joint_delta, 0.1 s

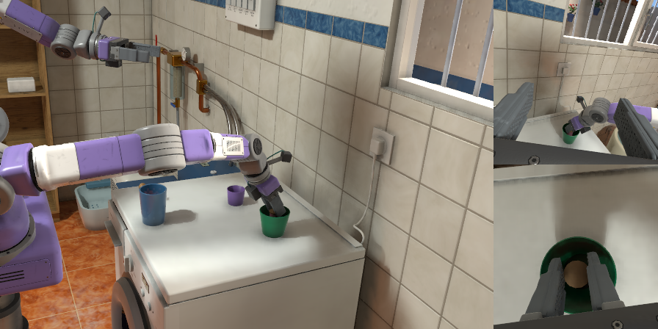R joints 12 74 42 57 97 -47 36, 715 -85 76, 50 7 -86, 13 -99 0, 28. L joints 1 -16 -5 136 108 35 42, 439 151 461, 85 -52 -7, -52 -85 3, 94. Torso joints 268. Camera 71 -1167 699, 42 83 -37, 90 -43 5

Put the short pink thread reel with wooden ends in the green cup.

R501513494495493511503514
